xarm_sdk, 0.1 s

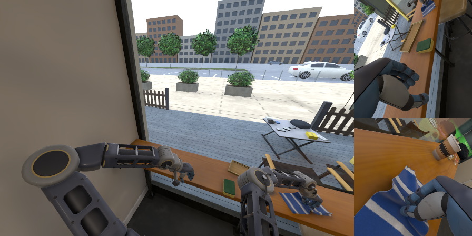R 776 -512 14, 1 -2 -100, 26 -97 2, 0, tips 12 30 105, 18 43 106, 4 42 106, -11 38 103. L 540 132 196, 0 0 -100, -75 67 0, 28, tips 12 -19 104, 18 -60 105, 3 -59 105, -10 -60 102. Head 21 26. Camera 148 33 743, 84 32 -44, 36 -93 0
right.set_servo_cartesian([776.5, -512.2, 14.1, 178.6, -0.2, 15.1])
right.set_gripper_position(0)
right.move_thumb(12.2, 30.2, 105.5)
right.move_index(17.8, 42.9, 105.7)
right.move_middle(3.9, 41.9, 106.0)
right.move_ring(-10.7, 38.2, 102.5)
left.set_servo_cartesian([540.0, 131.8, 196.1, -180.0, -0.1, -131.8])
left.set_gripper_position(292)
left.move_thumb(12.4, -19.3, 104.3)
left.move_index(17.9, -59.9, 105.2)
left.move_middle(3.2, -59.3, 105.3)
left.move_ring(-10.5, -60.4, 102.3)
head.move(21.0, 26.1)

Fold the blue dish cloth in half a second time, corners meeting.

right.set_servo_cartesian([775.6, -512.7, 23.5, 176.8, 0.2, 15.1])
right.move_thumb(14.0, 46.2, 100.3)
right.move_index(16.8, 34.3, 102.8)
right.move_middle(3.6, 37.5, 103.9)
right.move_ring(-10.6, 38.6, 102.4)
left.set_servo_cartesian([540.1, 131.7, 196.1, -180.1, -0.1, -131.9])
left.set_gripper_position(295)
left.move_thumb(12.3, -19.3, 104.4)
left.move_middle(3.2, -60.1, 105.6)
